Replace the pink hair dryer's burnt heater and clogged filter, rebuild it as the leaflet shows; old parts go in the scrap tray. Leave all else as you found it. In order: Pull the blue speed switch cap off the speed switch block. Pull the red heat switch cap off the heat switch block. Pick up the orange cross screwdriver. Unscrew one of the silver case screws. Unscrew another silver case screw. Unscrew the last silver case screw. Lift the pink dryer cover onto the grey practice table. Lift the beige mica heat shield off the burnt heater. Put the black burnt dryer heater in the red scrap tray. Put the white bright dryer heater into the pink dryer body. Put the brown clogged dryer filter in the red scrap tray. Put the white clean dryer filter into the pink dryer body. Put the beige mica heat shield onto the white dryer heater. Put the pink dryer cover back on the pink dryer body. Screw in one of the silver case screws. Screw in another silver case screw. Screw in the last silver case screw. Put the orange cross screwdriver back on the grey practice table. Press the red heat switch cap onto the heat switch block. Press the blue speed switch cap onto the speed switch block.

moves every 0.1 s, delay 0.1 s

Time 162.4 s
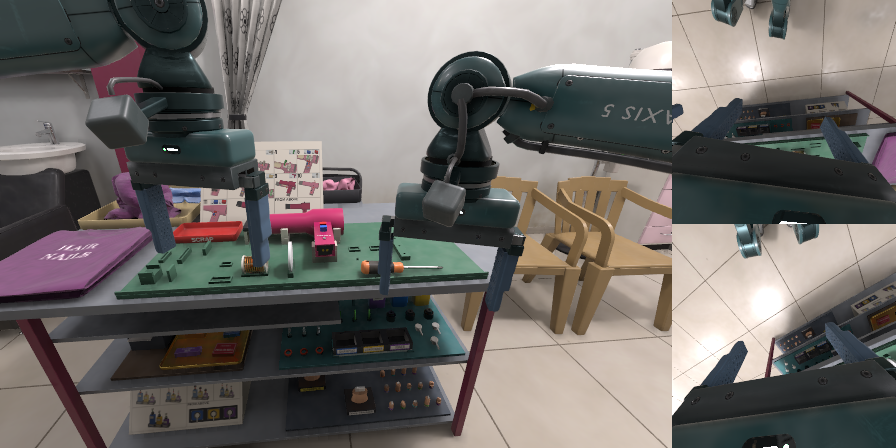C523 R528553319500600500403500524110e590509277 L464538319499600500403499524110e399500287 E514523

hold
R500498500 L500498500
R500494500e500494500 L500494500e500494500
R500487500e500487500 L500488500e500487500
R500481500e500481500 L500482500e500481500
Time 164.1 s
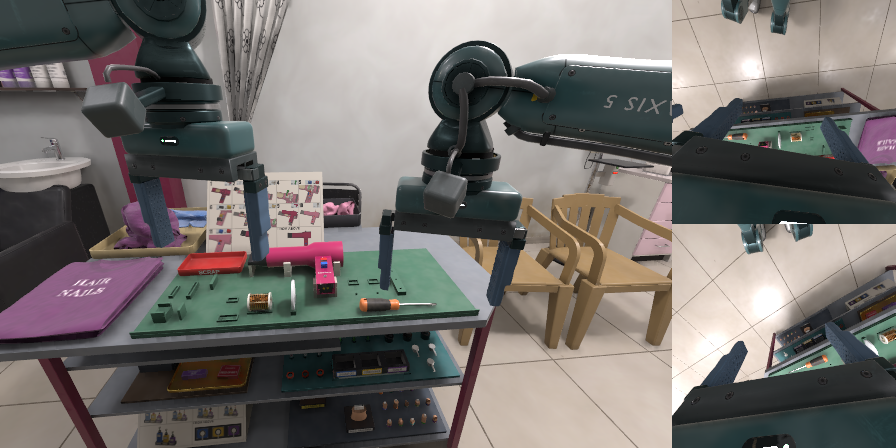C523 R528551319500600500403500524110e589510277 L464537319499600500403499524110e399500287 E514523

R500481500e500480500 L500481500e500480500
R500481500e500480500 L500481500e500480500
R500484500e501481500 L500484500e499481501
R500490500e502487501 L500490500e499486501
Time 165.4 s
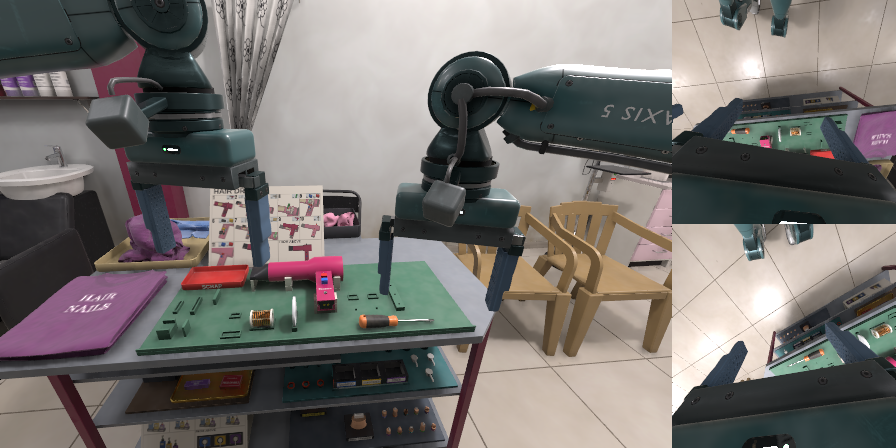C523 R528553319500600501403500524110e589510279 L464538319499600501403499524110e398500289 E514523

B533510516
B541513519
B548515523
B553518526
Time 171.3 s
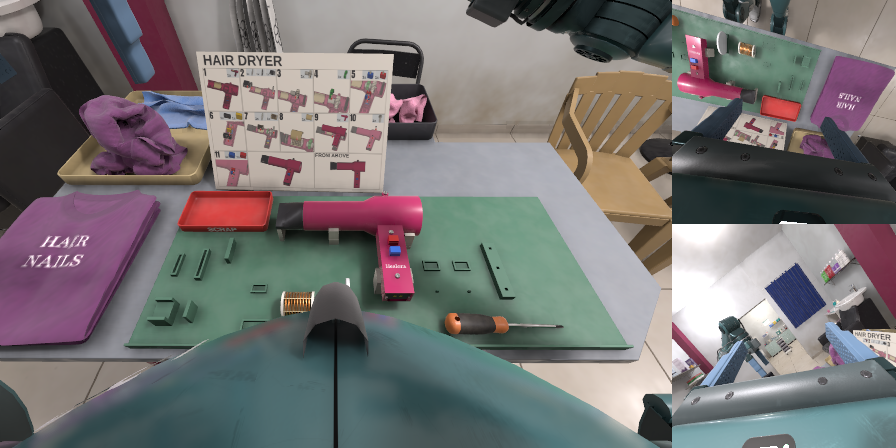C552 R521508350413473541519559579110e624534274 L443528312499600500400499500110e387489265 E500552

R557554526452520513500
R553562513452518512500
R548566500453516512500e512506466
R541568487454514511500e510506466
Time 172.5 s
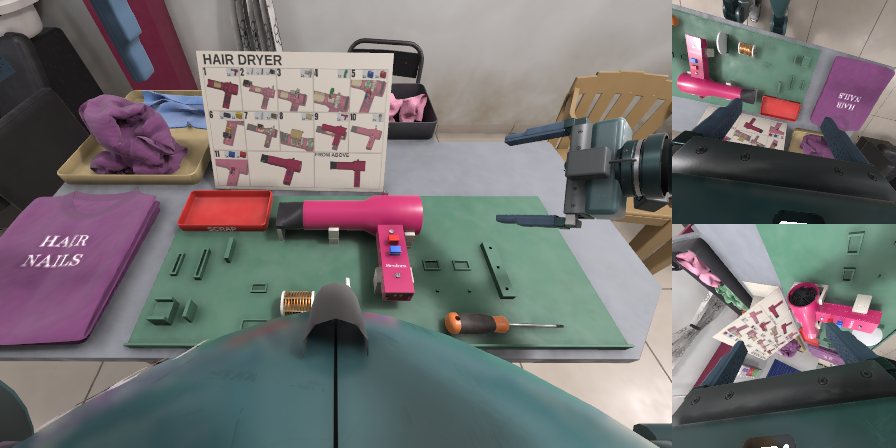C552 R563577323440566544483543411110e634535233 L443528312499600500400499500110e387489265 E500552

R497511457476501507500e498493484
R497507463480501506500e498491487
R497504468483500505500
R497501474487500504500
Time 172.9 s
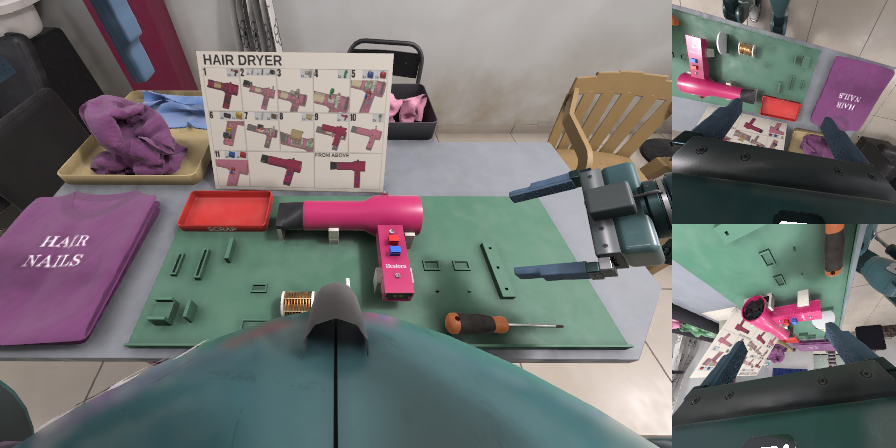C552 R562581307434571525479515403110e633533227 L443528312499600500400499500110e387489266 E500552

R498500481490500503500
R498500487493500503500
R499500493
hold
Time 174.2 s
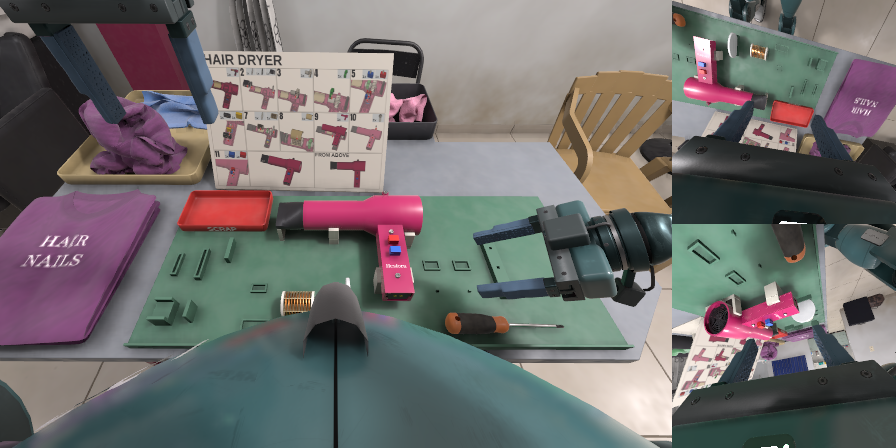C552 R543591304422559519476500403064e634536236 L464543314499600500400499500067e398485275 E500552

R466518508502501508460 L545532503500500499460e534495527
R467518508503501508460 L545532502e537498527
R471517508502502508460 L545532503e539501526
R476514506501502506460 L545532503e541503525
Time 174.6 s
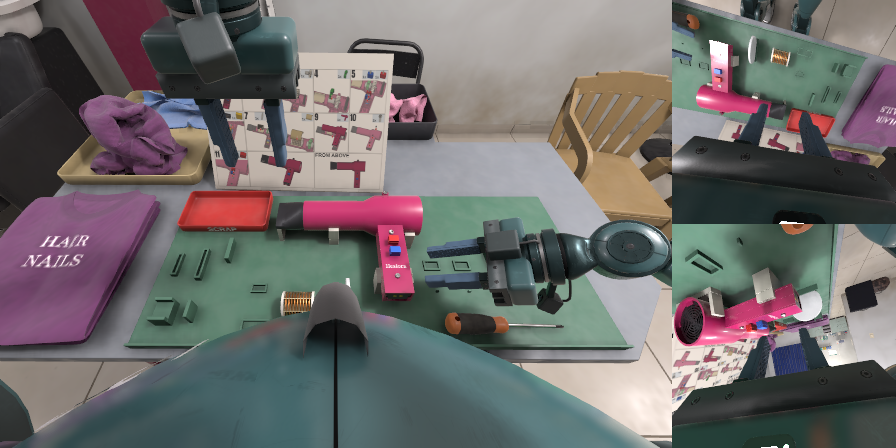C552 R530598307416549522474499403028e632544250 L483557315499600500400499500032e414484287 E500552

R486507503501501503467 L546532503e543506524
R496502501 L546532503e545509523
L545532503e545512520
L545532503e546514518
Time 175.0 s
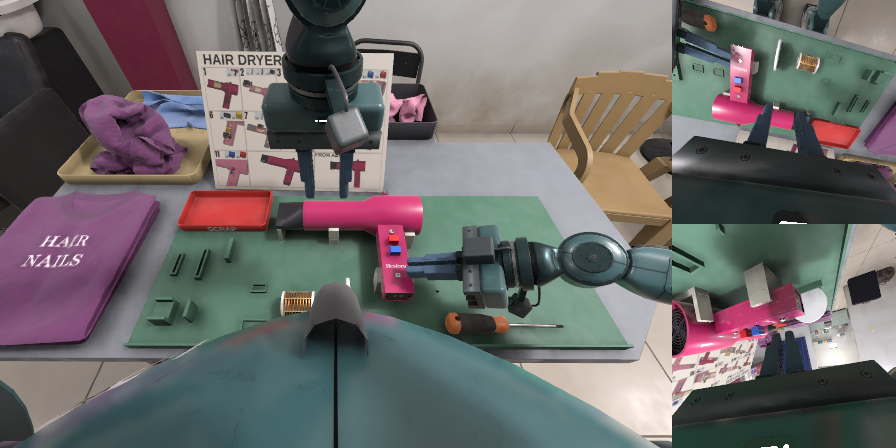C552 R528599307415547523474500404000e631547253 L503571316499600500400499500031e434487297 E500552

L545532503500501499500e546517515
L545532503
L541535503
L536537503
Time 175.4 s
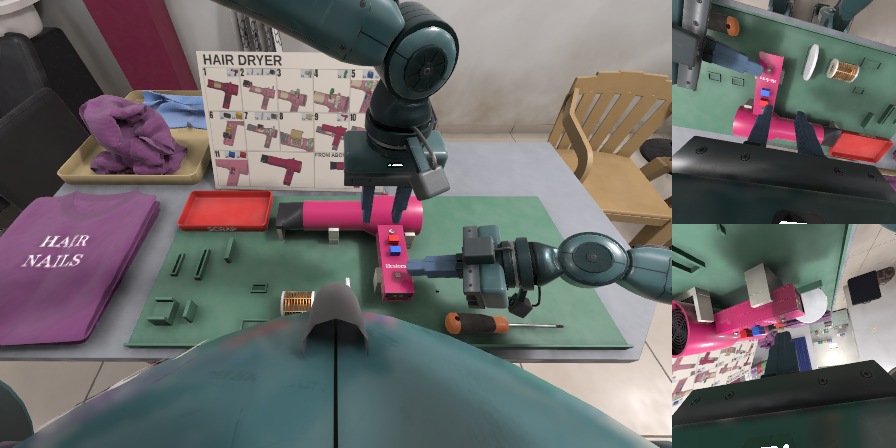C552 R528599307415547523474500404000e631547253 L521585317499600499400499501031e453497303 E500552

L522536502
L509530502e515515504
L501518501
hold
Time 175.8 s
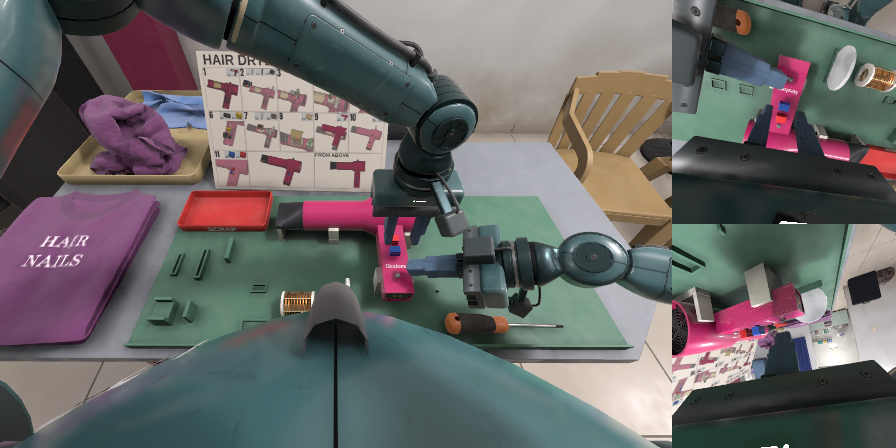C552 R528599307415547523474500404000e631547253 L525596317500600500400500501031e461504305 E500552

hold
hold
hold
R499504506501500501500 L500510503e499510505
R499508512 L499520505e498520509
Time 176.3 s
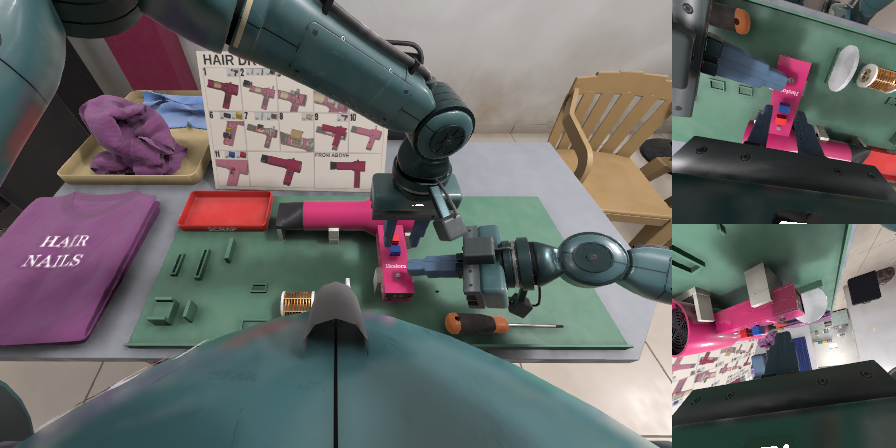C552 R527600309415547524474500404000e631547254 L525597318500600500400500501031e461506306 E500552

R499510513 L499524505500499500500e498524510
R499510510500500501500 L499520502501499500468e498522509
R500509505 L500512499e499514505
R500509502
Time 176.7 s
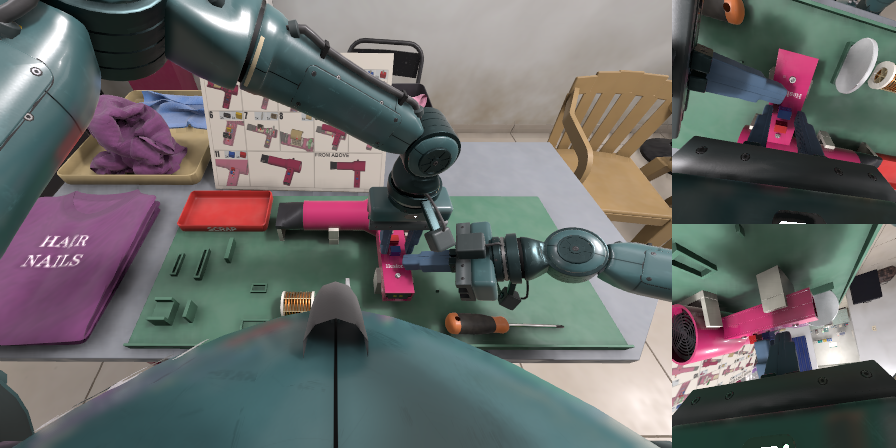C552 R527604313414546524474500404000e630551257 L524606319500600500400500500024e460514309 E500552

R501505500
hold
hold
hold
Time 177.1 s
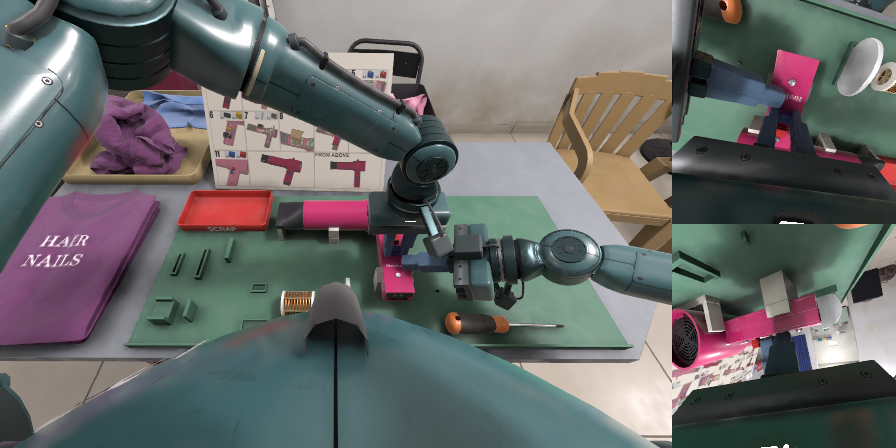C552 R527604313414545524474501404000e630551257 L524606319500600501400500500017e460514309 E500552

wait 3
L500496500
L500492500
L500489501
L500489501
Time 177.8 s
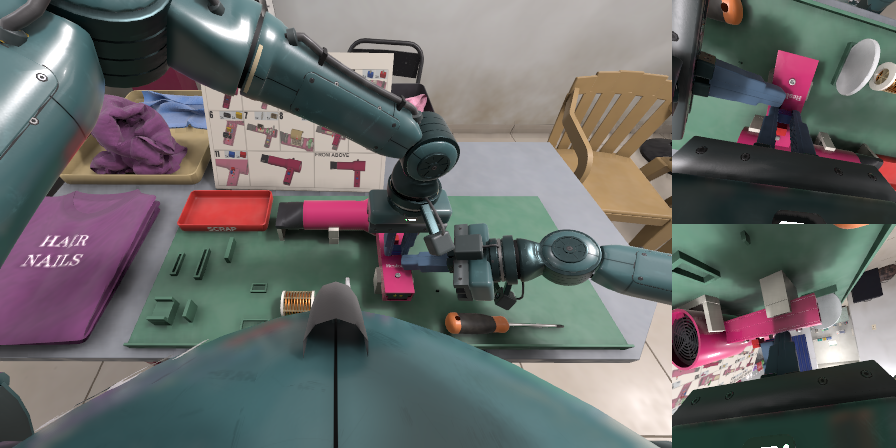C552 R527604313414545524474501404000e630551257 L524604319500600501400500500017e460513309 E500552

hold
R501504500
L500500501
hold
hold
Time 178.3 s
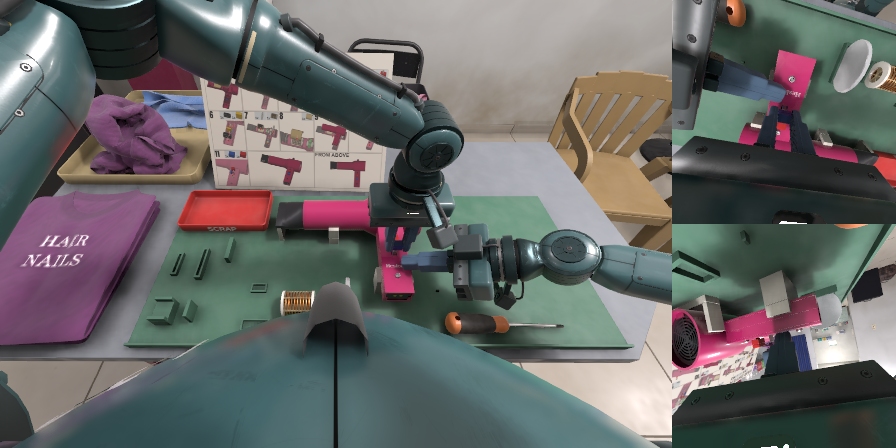C552 R527604313414545524474501404000e630551257 L524601319500600501400500500017e459512309 E500552

hold
L486500499
L470499498499500501500
L457500498e466487501
L454505498e465488499
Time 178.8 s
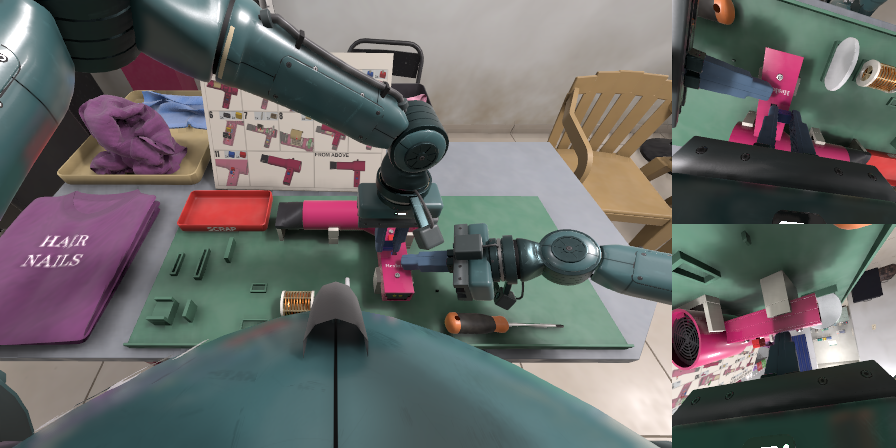C552 R527604313414545524474501404000e630551257 L513601318499600500400499500017e450509309 E500552

R501500502 L465519498
R501496506 L480533498
R501495512 L492540499
R501499514 L498540500
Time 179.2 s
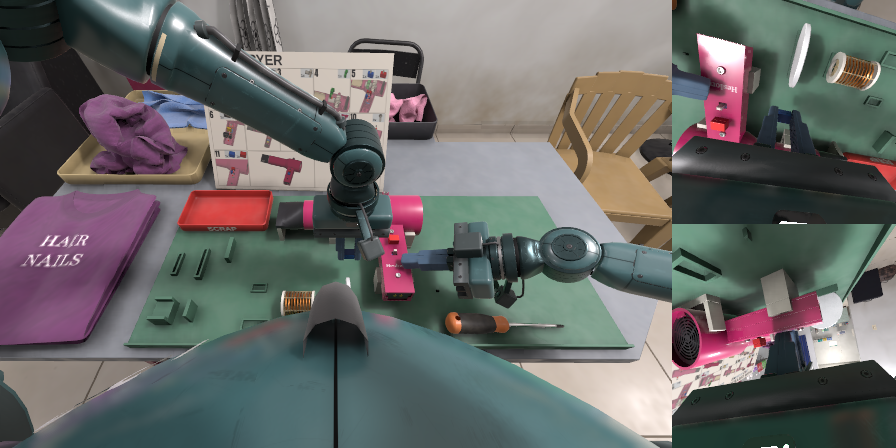C552 R527603315414545524473500404000e629551258 L503613318499600500400499500017e444513311 E500552

R500505511 L500531500
R500508506 L500521500
R500505502 L500510500
L500503500
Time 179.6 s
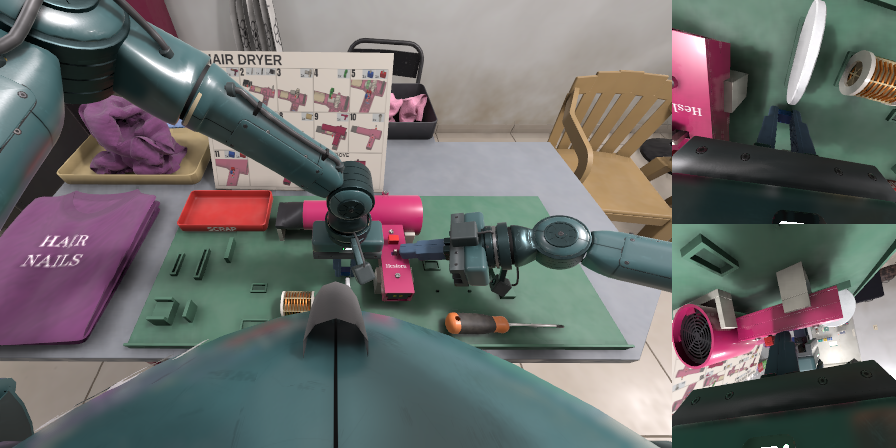C552 R527604319414545524474501404000e629553260 L503623318499600500400499500017e447520313 E500552

hold
hold
L500501500500500500514
hold
hold
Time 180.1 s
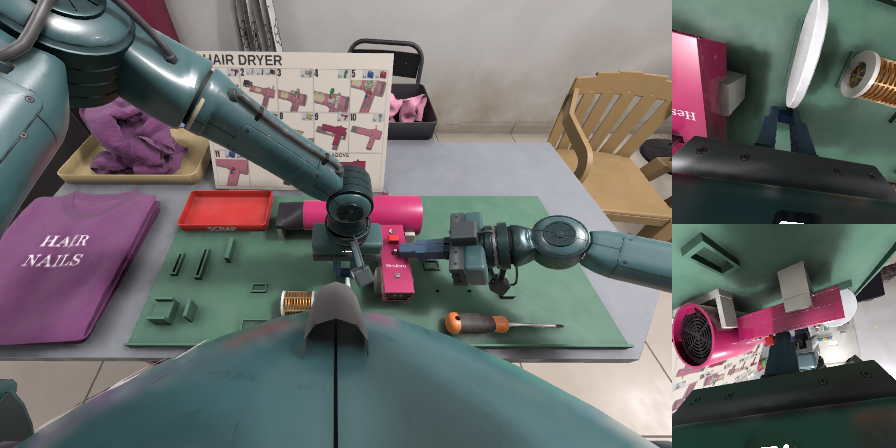C552 R527604319414545524473501404000e628553260 L503623318499600500400499500030e447520313 E500552

hold
L501493500
L501481501
L500468501
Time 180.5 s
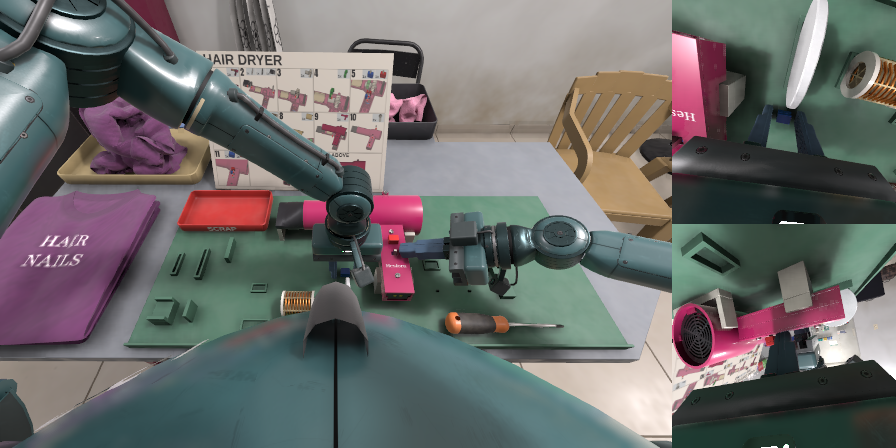C552 R527604319414545524473501404000e628553260 L503621318499600500400499500031e446517312 E500552

L499458501
L506455503
L518460507
L530473511
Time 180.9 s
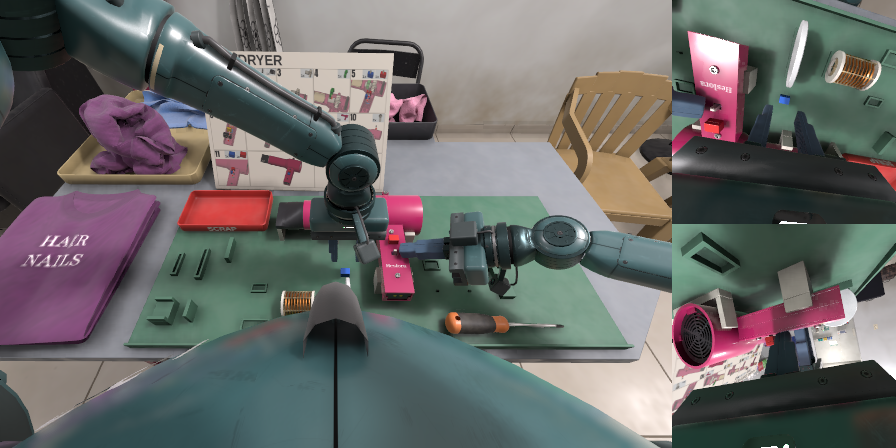C552 R527604319414545524473501404000e629553260 L506601319499600500400499500031e443509310 E500552

L540490514e534506500
L541500514
L534503511
L521502508
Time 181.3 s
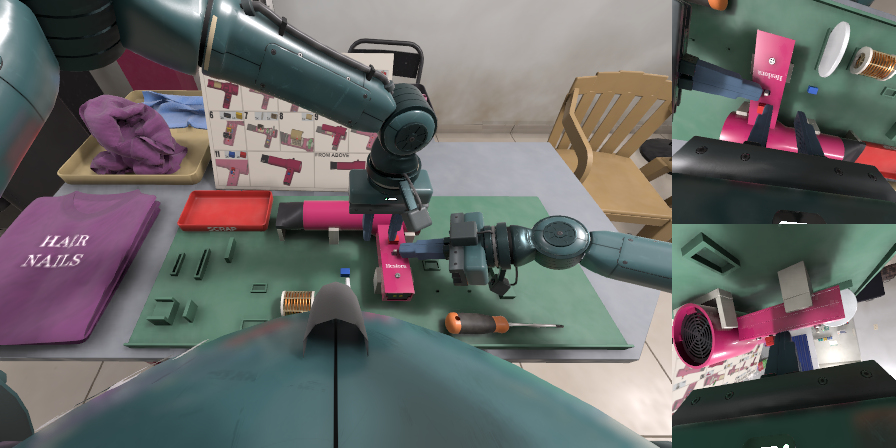C552 R527604319414545524473501404000e628553260 L522599324499600500400499500031e456513310 E500552

hold
L502501501
hold
hold
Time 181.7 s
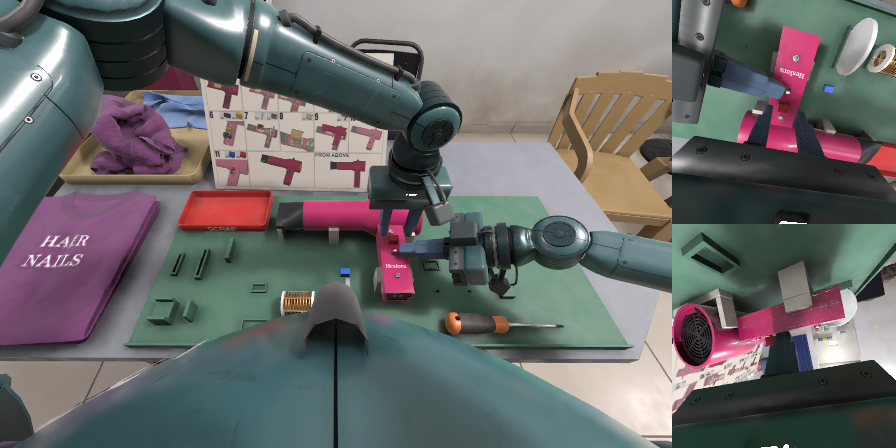C552 R527604319414545524473501404000e628553260 L524599325499600500400499500031e459515310 E500552

hold
L500507500
L500513500501500500500
L500516500
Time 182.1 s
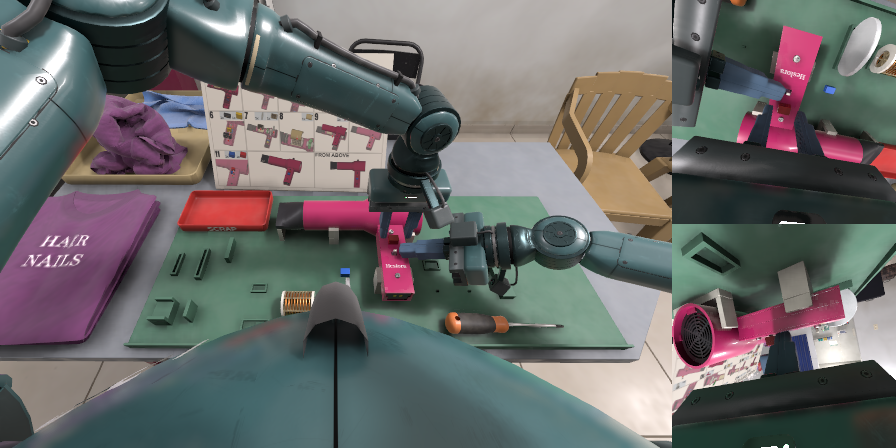C552 R527604319414545524473501404000e628553260 L524603325499600501400499500031e459516310 E500552

L500514500
L500509500
hold
hold
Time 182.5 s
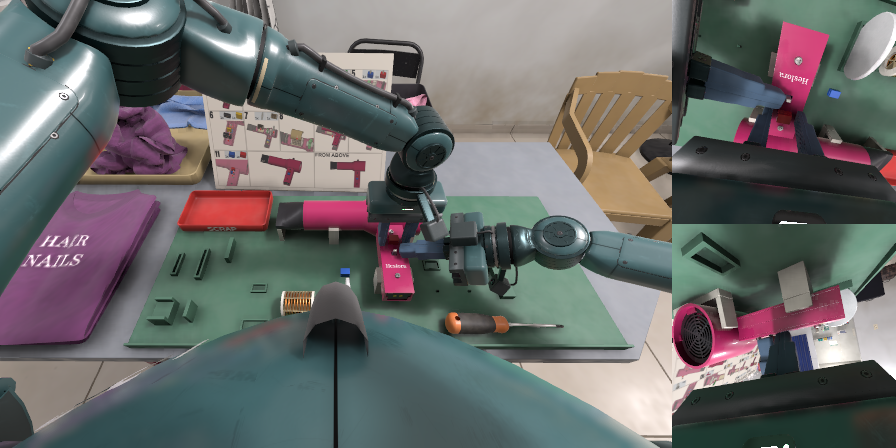C552 R527604319414545524473501404000e628553260 L524606325499600501400499500031e460518310 E500552

L500500501500500500468
hold
hold
L500500500
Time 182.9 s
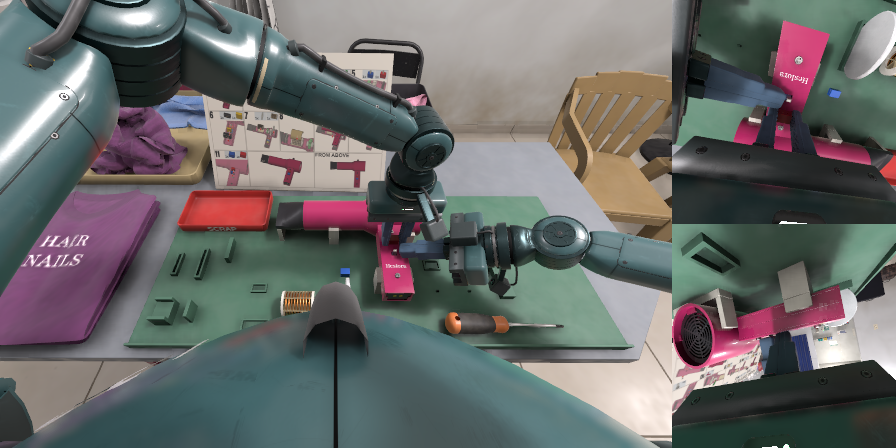C552 R527604319414545524473501404000e628553260 L524606325499600501400499500017e460518310 E500552

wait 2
L500496500
L500491500
L500489500e499491498
L500490501
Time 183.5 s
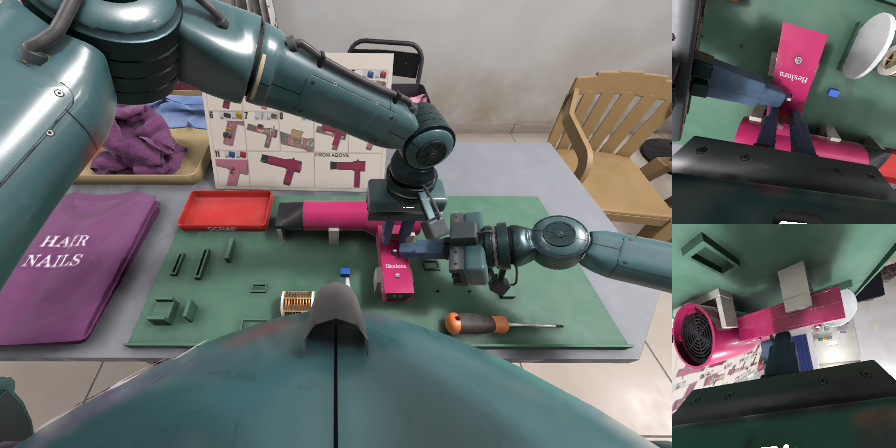C552 R527604319414545524473501404000e628553260 L524603325499600501400499500017e459516310 E500552

hold
L500499501
hold
hold
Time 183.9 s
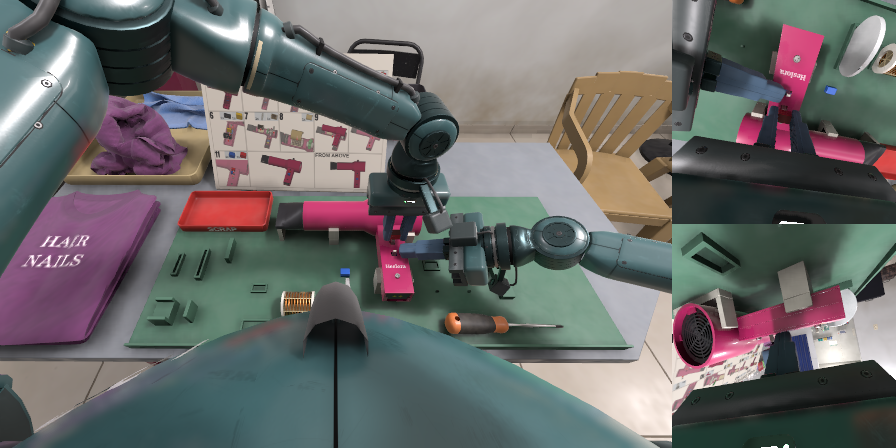C552 R527605319414545524473501404000e628553260 L524602325499600501400499500017e459515310 E500552

hold
R507495498 L486499500
R514487497499499498540 L471499500
R517486494499498494500 L458500500e464490502
R519492491499497489500 L453505500e462490500
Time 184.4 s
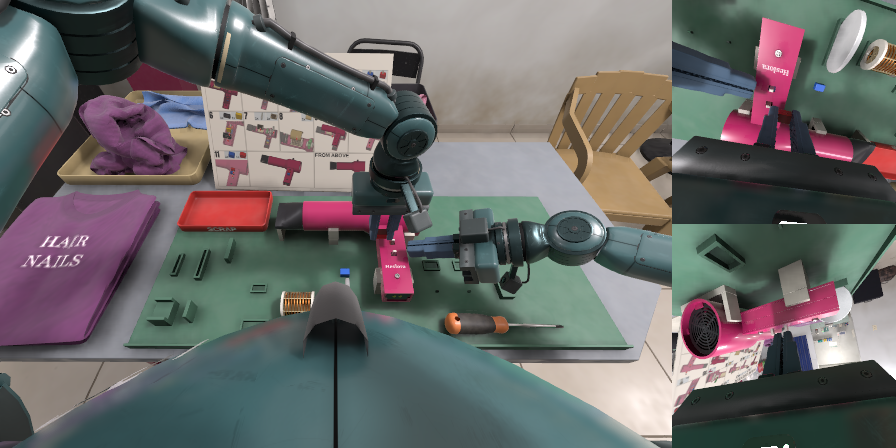C552 R532601317416549522475501403010e630549256 L513602325499600501400499500017e449512310 E500552

R521499488498496485500 L464518499e474501502
R523503487498496483500 L480533499e491515505
R524504487497496483500 L492541499e503521506
R524503486497496483500 L498539500500500500500e508521505
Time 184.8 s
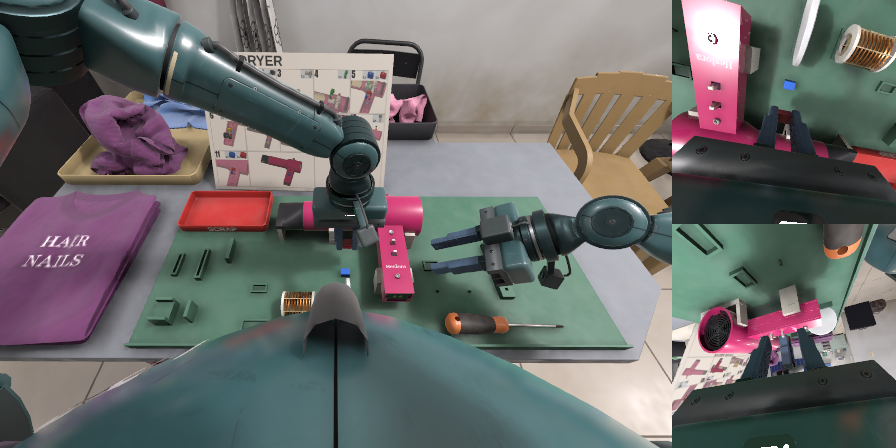C552 R543601311430570515482503402040e632543251 L503616325499600501400499500017e443517312 E500552

R524503486498495483500 L500530500
R524503486498495483500 L500520500
R524503486497495483500 L500510500
R525503486497496483500
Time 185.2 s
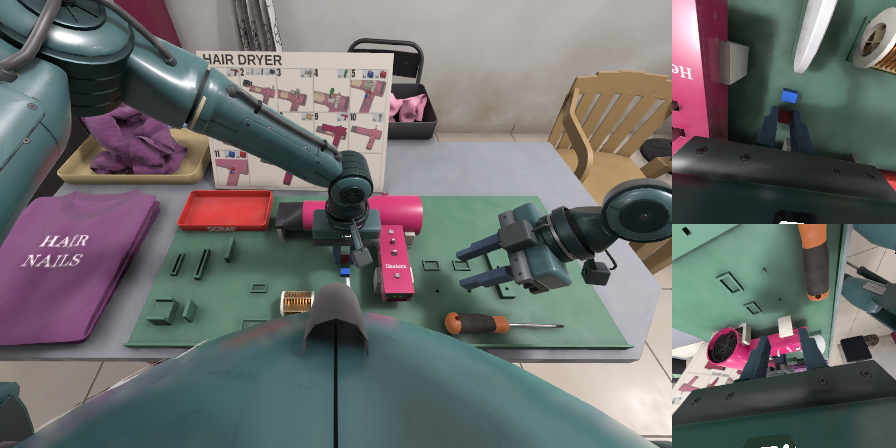C552 R552602306447584509488504401040e633540248 L503623325499600501400499500017e445522313 E500552

R524503486497496483500
R523503486498495483500
R521505486498495483500
R519508486497496484500
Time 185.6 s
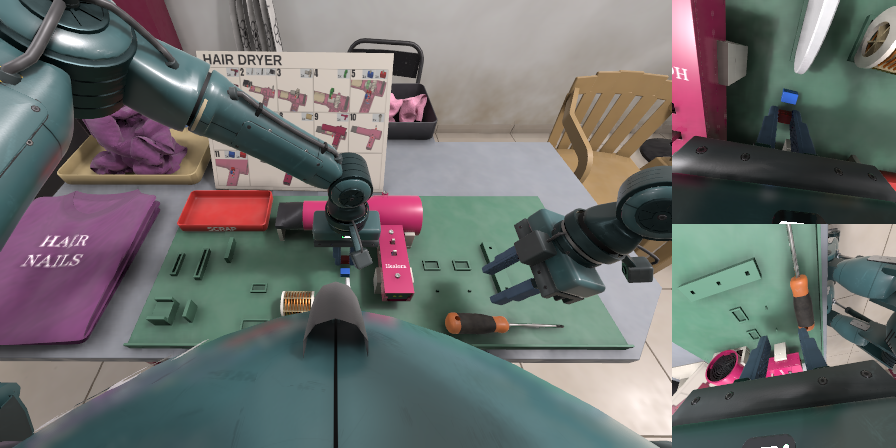C552 R562604300470595504496503400040e633539246 L503623325499600501400499500017e445522313 E500552

R515513486498497488500
R512518485499498493500
R506522485499499497500
R501522487
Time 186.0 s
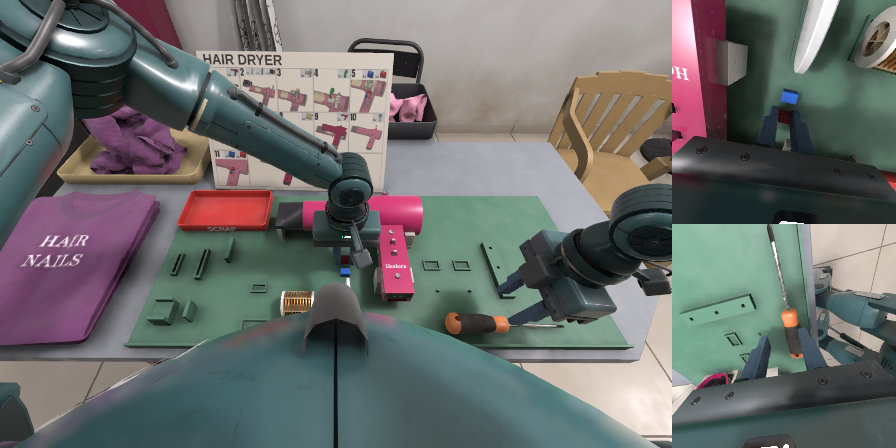C552 R567612293482598501499501400040e633540245 L503623325499600501400499500017e445522313 E500552

R499514493
L500501500
hold
hold
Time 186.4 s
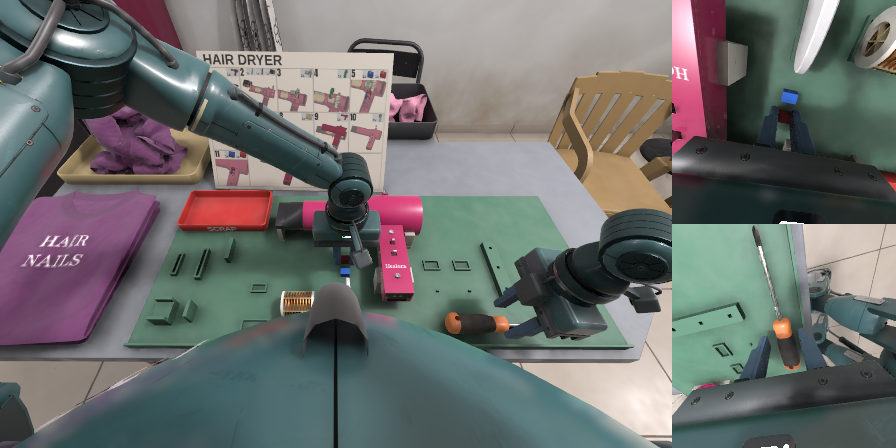C552 R567614292482598501499501400040e633540245 L503623325499600501400499500017e445522313 E500552

R500500500
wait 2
R500509500500500499500 L500500500500500500514
R501517501 L500498500
R501519501 L500488500
R501516500500500500460 L500475501
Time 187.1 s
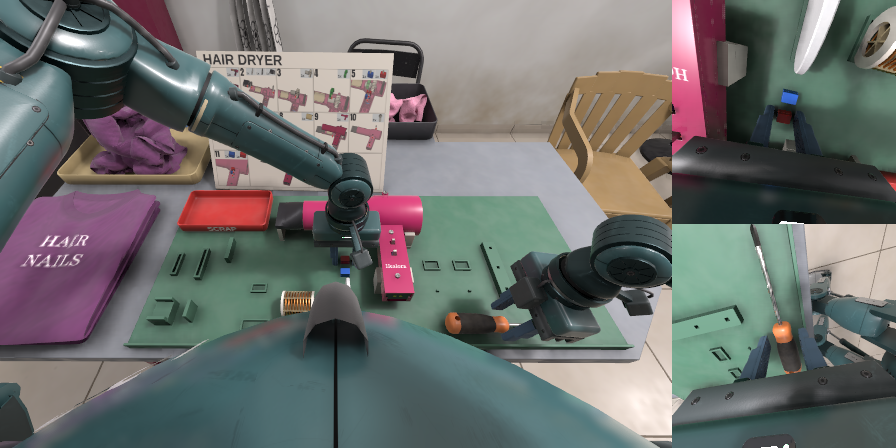C552 R567619292482598501499501400040e633542247 L503622325499600501400499500031e445521313 E500552

R500510499 L500463500
L500456499e490473493
L500457497500502500500e491473492
L500463496500505500500e492478492
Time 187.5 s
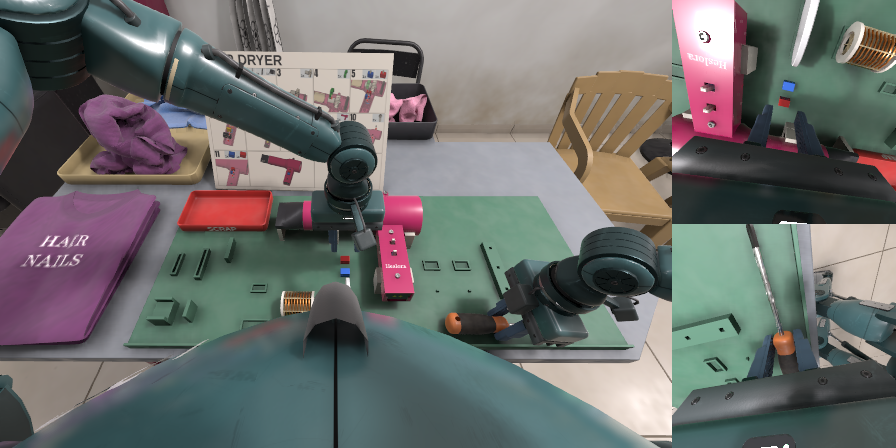C552 R567623292482598501499501400026e633543248 L503604324500600501400500501031e441511310 E500552

L500471494499517500500e492488495
L500476493499528500500e491493497
L501479491500534500500e492496498
L501480490500535500500e493495497
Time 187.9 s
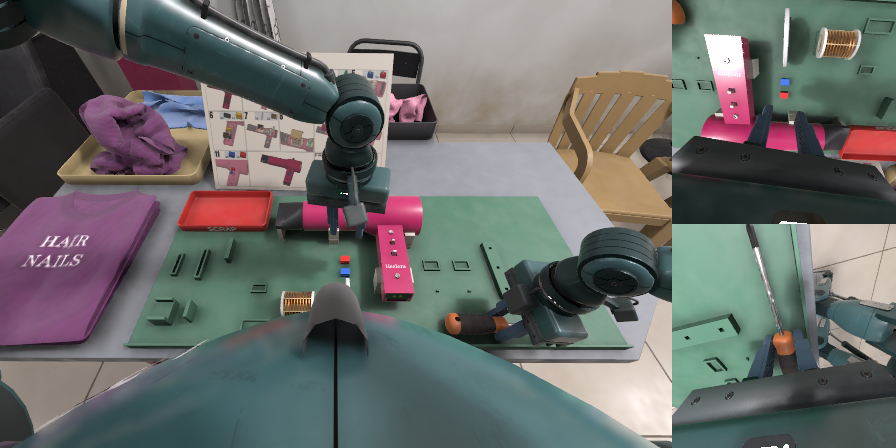C552 R568623292482598501499501400026e633543248 L503593321500600501407500537031e437507308 E500552

L500480489500535501500
L500480489500535501500
L500481489500534500500
L501484491500529500500
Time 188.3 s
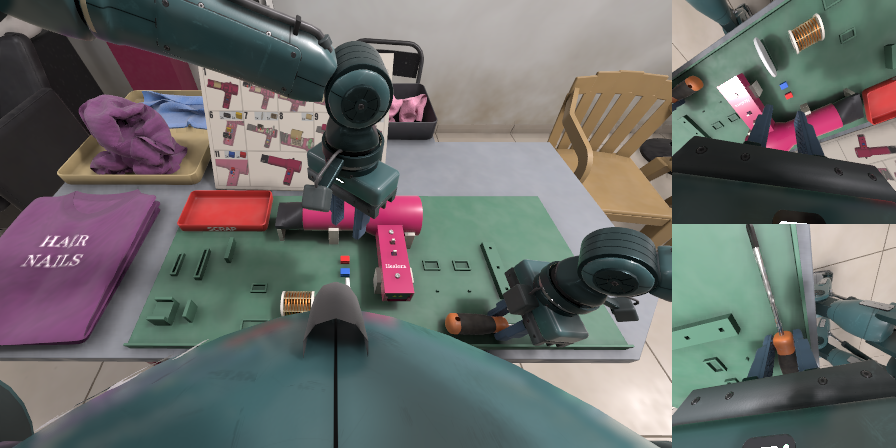C552 R567623292482598501499501400026e633543247 L503584317499600501438499578031e433505307 E500552

L501490495500517500500e498496498
L500497498500506500500
hold
hold
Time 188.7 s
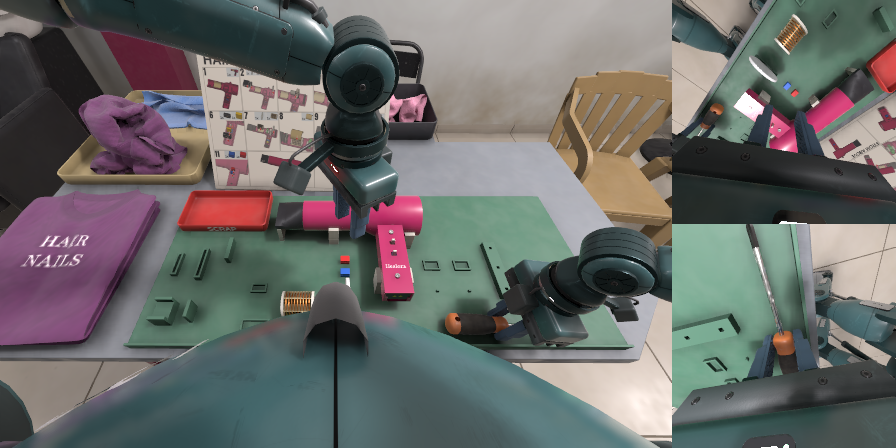C552 R567623292482598501499501400026e633543247 L503581315499600501451499587031e433504307 E500552

R500489500 L504493498500515500519
R499477502 L507487496500531500500
R498469507 L508484495500537500500e503501501
R497467511 L508485495500537500500e504500501
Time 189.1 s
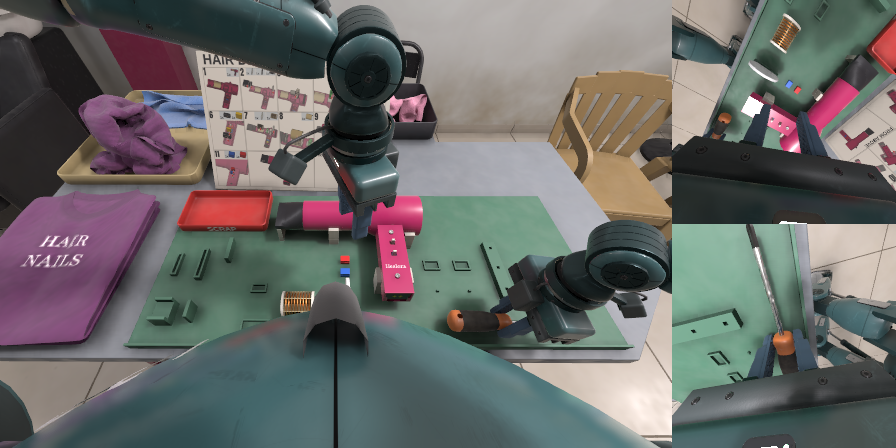C552 R567614293482598501499501400026e633541246 L506577314500600501485499599050e433505307 E500552

R494470513500500502500 L509485495500537500500e505501501
R491475512500500506500 L509486495500537500500e506501501
R488480510500500511500 L510487495500537500500
R486483509500500515500 L511487495500537500500
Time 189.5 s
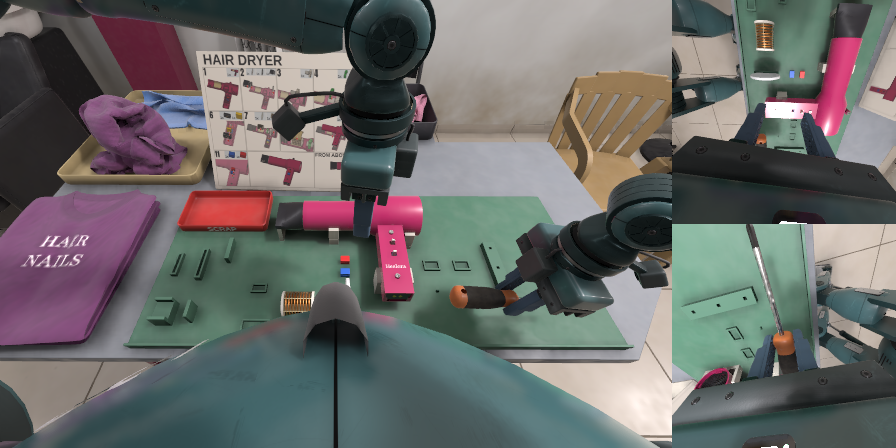C552 R564604298477597501499501400026e633540247 L509572312500600501533499594050e436505308 E500552

R485484508500500517500 L511489496503534496500
R484484508500500518500 L512490497506530490500
R483484508501500518500 L513491498507527486500e483505500
R483483508501500517500 L514491498508525483500
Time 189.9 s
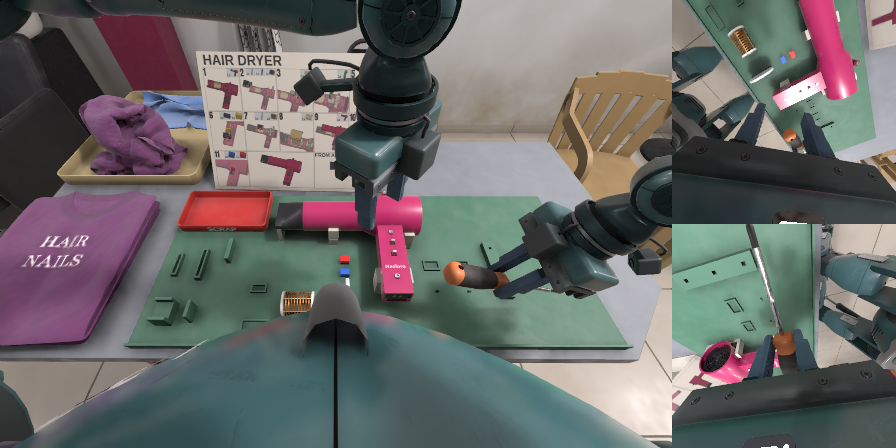C552 R556596301450587501499501400026e633539245 L515566310513599506576487564050e433508309 E500552

R484483508500500517500 L515491498509524481500
R484483508500499517500 L515491498509524480500
R484483508500500518500 L515491497508524481500
R485483507500500518500 L516491496508524481500e481520501
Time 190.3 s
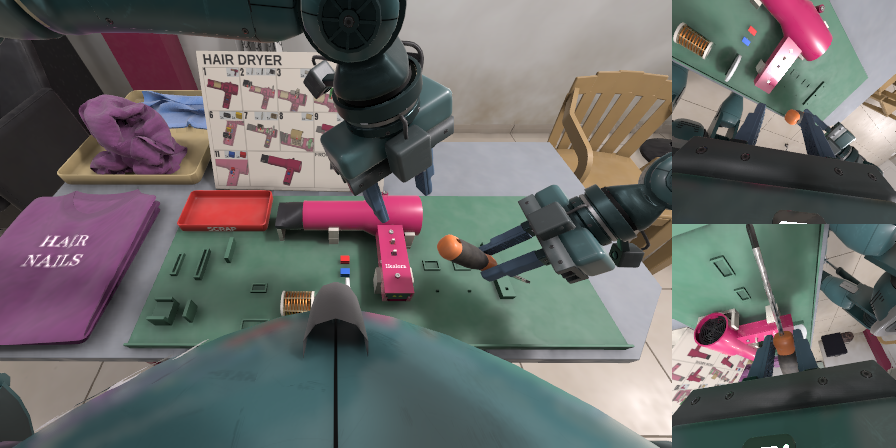C552 R550588305429571500500501400026e633539245 L521562309542590507585457530050e424515309 E500552

R486483507500500517500 L516491496509523481500e482523501
R487485506500500515500 L514492497508521482500e484525501
R492491504500500509500 L508495498505514489500e492518501
hold
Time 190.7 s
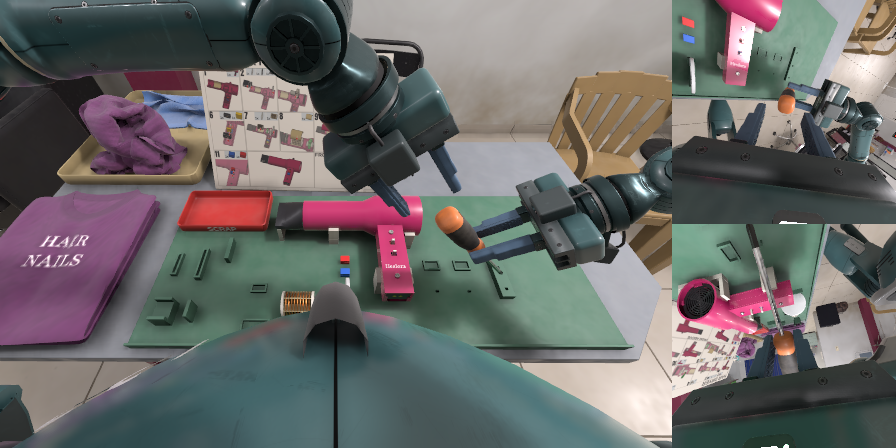C552 R545583307417556500500500400026e633540246 L527560308563578501578437501050e418524310 E500552

hold
R500500500
hold
hold
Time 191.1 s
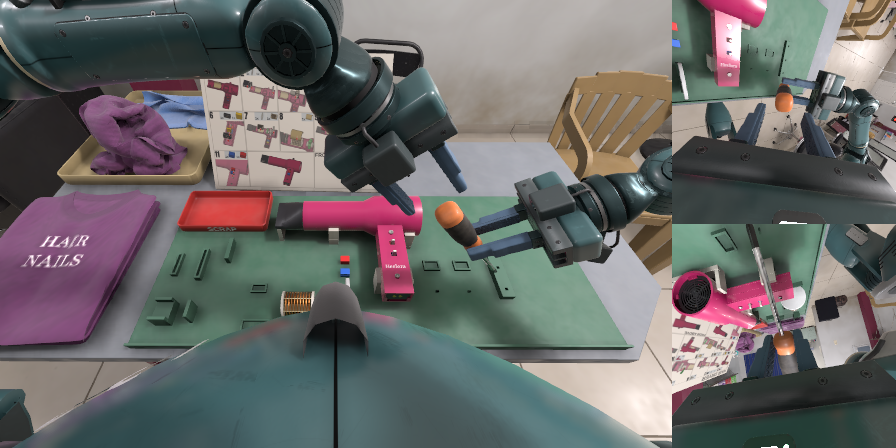C552 R544583307416555500500500400026e633540246 L527559307564577500577436499050e418524310 E500552

hold
L507508500
L515517500
L519522500
L519523500
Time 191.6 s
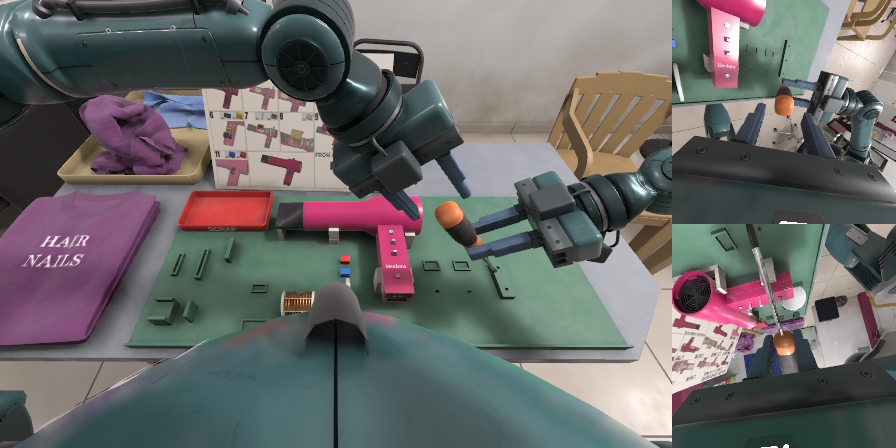C552 R544583307416555500500500400026e633540246 L532565307564577500577436499050e423527312 E500552

L519523499
L519523499
L517521500
L515517500
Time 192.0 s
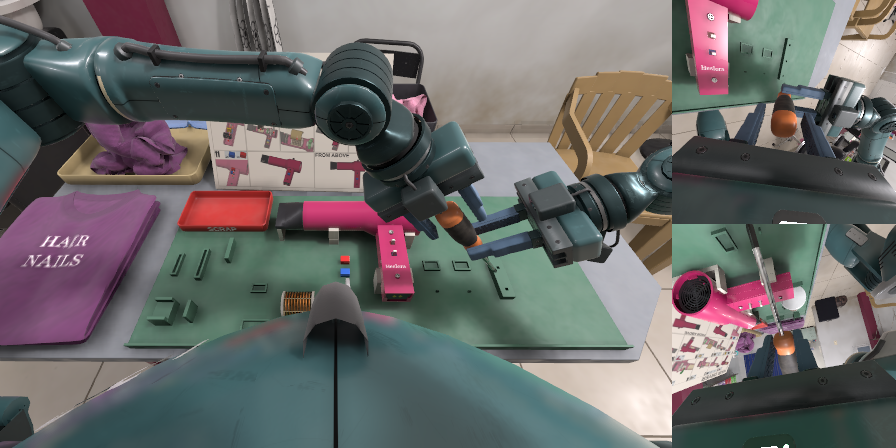C552 R544583307416555500500500400026e633540246 L539574307563577500577437499050e431532314 E500552

L508510500
L503503500
hold
L500500500500500500460
L500500500500500500460
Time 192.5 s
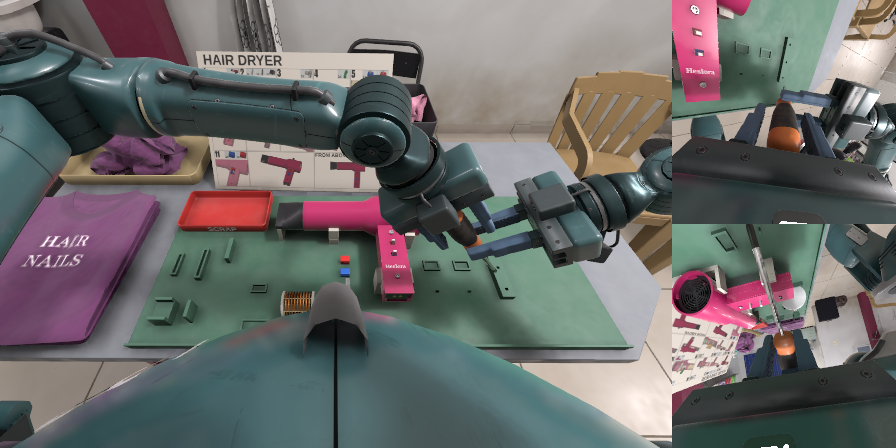C552 R544583307416555500500500400026e633540246 L543578307564577500577436499050e433533314 E500552

L500500500500500500460
L499500500500500500460
hold
hold
